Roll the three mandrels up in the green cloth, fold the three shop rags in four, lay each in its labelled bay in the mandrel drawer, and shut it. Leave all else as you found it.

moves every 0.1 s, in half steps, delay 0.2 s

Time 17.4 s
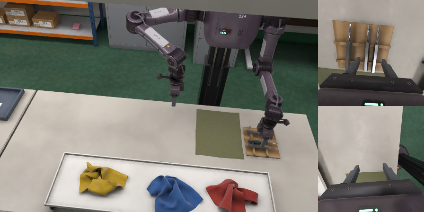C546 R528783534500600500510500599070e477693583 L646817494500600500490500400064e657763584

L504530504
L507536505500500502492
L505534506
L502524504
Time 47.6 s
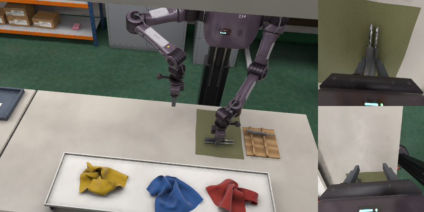C546 R528783534500600500510500599070e477693582 L589831501500600500493500400046e644758570

hold
hold
hold
L502498504500500502506
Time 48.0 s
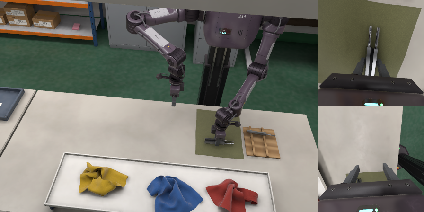C546 R528783534500600500510500599070e477693582 L589831501500600500493500400037e644757570

hold
hold
hold
hold
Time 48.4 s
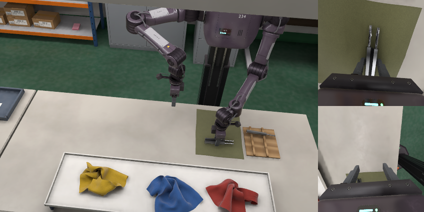C546 R528783534500600500510500599070e477693582 L589830501499600500493500400042e644758571

hold
L502498500500500500503
hold
L500498502
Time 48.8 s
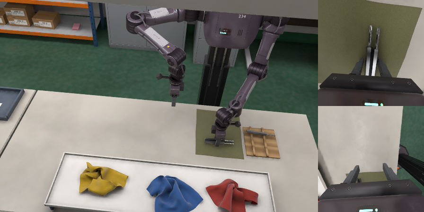C546 R528783534500600500510500599070e477693582 L589831501499600500493500400046e644758571

hold
hold
hold
Le501494486
Le504492478
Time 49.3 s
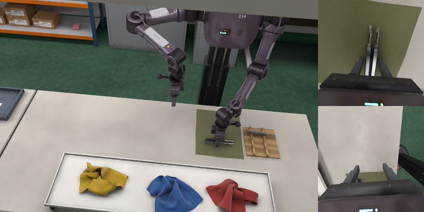C546 R528783534500600500510500599070e477693582 L589830501499600500493500400046e644758571

Le503490474
Le503488474
Le503486472
L502494502e501486474
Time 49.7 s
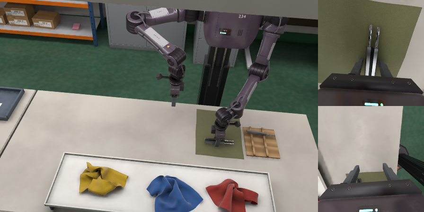C546 R528783534500600500510500599070e477693582 L589830501500600500493500400046e646756566

L502478502e497492486
L502458502
L507438505
L509434505
